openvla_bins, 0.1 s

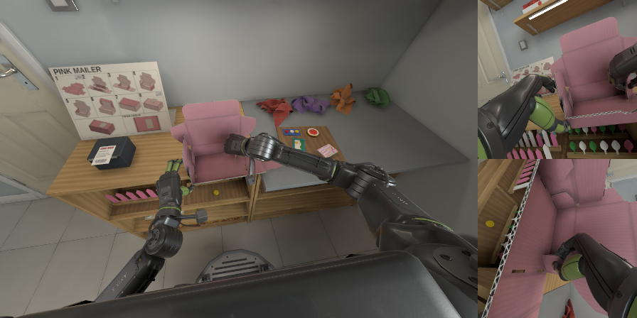R -8 -35 665, 14 0 99, -97 -20 14, 0, tips 14 44 121, 20 57 124, 6 53 122, -10 43 56, -22 42 51. L -182 55 553, 11 -22 97, 38 91 16, 80, tips 14 0 124, 23 -97 125, 7 -93 125, -10 -40 66, -21 -39 59. Base. Head -8 52. Camera 542, 0 -62 -79

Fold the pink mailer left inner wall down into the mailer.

128 128 128 128 128 128 0 128 128 128 128 128 128 128 128 128 128 128 128 128 128 128 129 128 128 128 127 127 205 128 128 128 128 128 128 128 128 128 128 128 128 128 128 128 128 128 128 128 128
